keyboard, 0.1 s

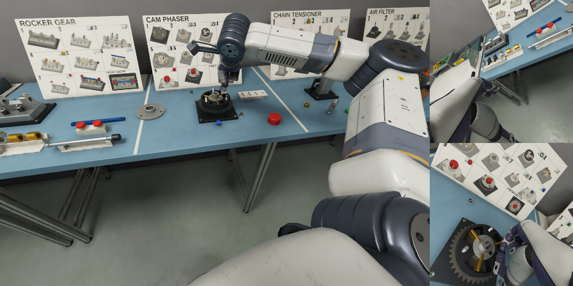R 31 299 551, 0 100 0, 0 0 100, 0, tips 18 36 106, 19 53 108, 7 45 63, -10 42 56, -22 42 51. L -522 220 17, 0 100 0, 51 0 -86, 96, tips 15 12 123, 21 -106 124, 4 -106 125, -13 -107 122, -28 -104 102. Base. Head -31 46. Camera 384, 0 72 70, 100 0 0

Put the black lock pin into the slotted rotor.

R> a9 s4 q1
